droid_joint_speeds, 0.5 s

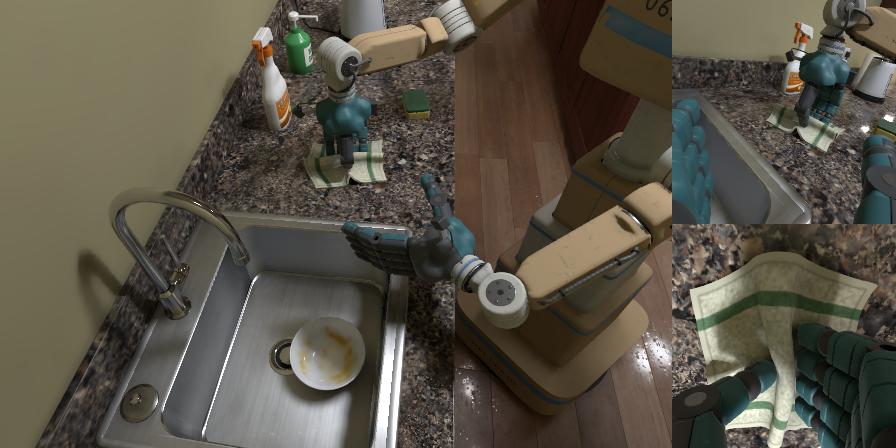R joints 21 35 80 -147 102 -56, 508 -453 898, -1 -1 -100, -56 -83 2, 20, tips 0 -21 179, 43 24 183, 14 24 183, -14 24 183, -43 24 183. L joints 49 -4 23 92 -74 -7, 594 -168 989, 0 -99 -11, -97 -2 23, 156, tips 0 97 180, 43 -93 183, 14 -93 183, -14 -93 183, -43 -93 183. Torso joints 640. Camera 974 258 1650, -32 -56 -77, -81 58 -8

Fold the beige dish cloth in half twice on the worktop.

[0.01, -0.02, -0.01, -0.02, 0.00, 0.00, 1.00, 0.000, 0.014, -0.003, 0.000, -0.010, -0.002, 0.000, -0.010, -0.002, 0.000, -0.010, -0.002, 0.000, -0.010, -0.002, 0.00, 0.00, 0.00, 0.00, 0.00, 0.00, 0.00, 0.000, 0.000, 0.000, 0.000, 0.000, 0.000, 0.000, 0.000, 0.000, 0.000, 0.000, 0.000, 0.000, 0.000, 0.000, 0.000]
